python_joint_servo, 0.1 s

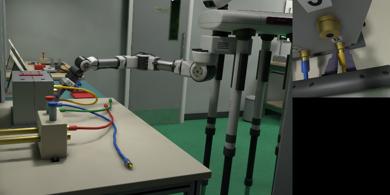R joints 44 91 -91 77 -101 53 21, 977 -18 918, 59 18 -79, 29 -96 0, 18. Torso joints 611. Base. Camera 698 1576 1281, -11 -97 -21, -99 10 6
arm.servo_j([0.768, 1.593, -1.590, 1.346, -1.769, 0.921, 0.360])
arm.gripper.move(0.018)
torso.move(0.611)
base.move(0.000, 0.000, 0.000)

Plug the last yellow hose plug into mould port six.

arm.servo_j([0.764, 1.593, -1.590, 1.340, -1.766, 0.923, 0.357])
arm.gripper.move(0.034)
